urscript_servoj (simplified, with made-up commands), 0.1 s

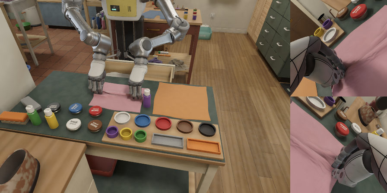R joints 88 13 -90 40 -115 54 -122, 807 49 815, 4 -7 -100, 100 0 4, 0, tips 18 43 132, 24 58 134, 6 58 134, -11 59 131. L joints 56 40 -54 78 38 -61 43, 819 234 816, 5 6 -100, -99 11 -4, 0, tips 19 -50 131, 25 -60 135, 6 -58 134, -11 -60 131. Torso joints 650. Base. Camera 1505 383 1376, -77 -12 -63, -15 99 0
right: servoj([1.5308, 0.2280, -1.5664, 0.7018, -2.0149, 0.9371, -2.1360])
right: rq_move(255)
right: set_thumb([0.018, 0.043, 0.132])
right: set_index([0.024, 0.058, 0.134])
right: set_middle([0.006, 0.058, 0.134])
right: set_ring([-0.011, 0.059, 0.131])
left: servoj([0.9703, 0.6915, -0.9429, 1.3606, 0.6582, -1.0670, 0.7551])
left: rq_move(255)
left: set_thumb([0.019, -0.050, 0.131])
left: set_index([0.025, -0.060, 0.135])
left: set_middle([0.006, -0.058, 0.134])
left: set_ring([-0.011, -0.060, 0.131])
set_torso([0.650])
set_base([0.000, 0.000, 0.0000])

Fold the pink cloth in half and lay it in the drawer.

right: servoj([1.5325, 0.2354, -1.5776, 0.7310, -2.0300, 0.9370, -2.1029])
right: rq_move(222)
right: set_thumb([0.016, 0.034, 0.134])
right: set_index([0.025, 0.067, 0.135])
right: set_middle([0.006, 0.066, 0.135])
right: set_ring([-0.011, 0.066, 0.131])
left: servoj([0.9621, 0.6959, -0.9425, 1.3758, 0.6529, -1.0719, 0.7624])
left: rq_move(224)
left: set_thumb([0.016, -0.033, 0.135])
left: set_index([0.025, -0.066, 0.136])
left: set_middle([0.006, -0.064, 0.135])
left: set_ring([-0.011, -0.065, 0.131])
set_base([0.000, 0.000, 0.0003])
